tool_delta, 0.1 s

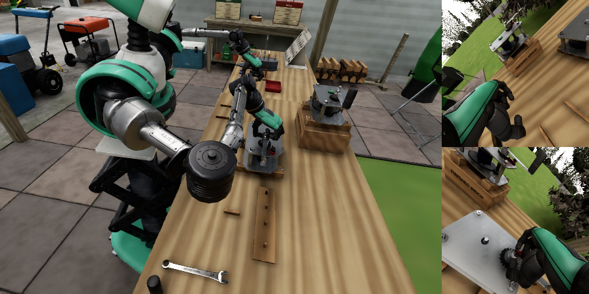R 183 456 629, 0 100 0, 100 0 -9, 11, tips 19 29 106, 18 66 107, 6 44 75, -10 42 67, -21 41 60. L 176 424 1076, 0 100 0, -93 0 36, 21, tips 17 -22 107, 17 -72 108, 6 -44 74, -10 -40 66, -22 -39 59. Base. Camera 1447, 3 62 78, 100 -5 0

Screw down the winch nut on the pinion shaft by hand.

R500500500500500500498t488502500i510497500m500500500r500500499l500500500 L500500500500500500499t500500500i500501500m500500500r500500500l500500499 B500500500
